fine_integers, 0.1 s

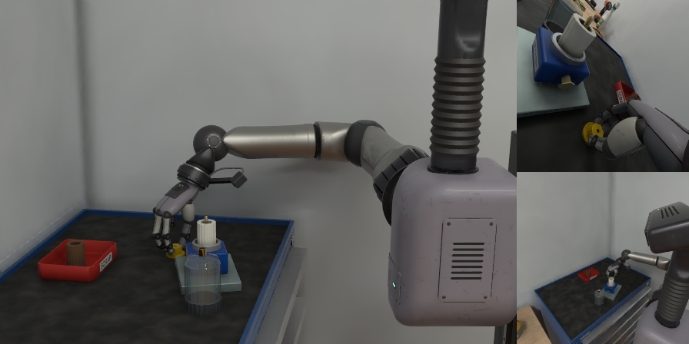R 464 -346 21, 0 0 -100, 76 65 0, 16, tips 13 26 104, 20 55 105, 4 54 105, -9 34 51. Base. Camera 331 1065 532, -1 -97 -25, -100 1 0
46433,-34607,2097,13129,28539,-19,1578,1321,2618,10372,2022,5484,10537,423,5428,10502,-863,3358,5117,0,0,0

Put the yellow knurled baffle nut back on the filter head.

46468,-34625,6471,8746,30152,-72,114,1420,4517,9672,1811,4235,10187,447,4373,10050,-864,3409,4918,-1,-3,0
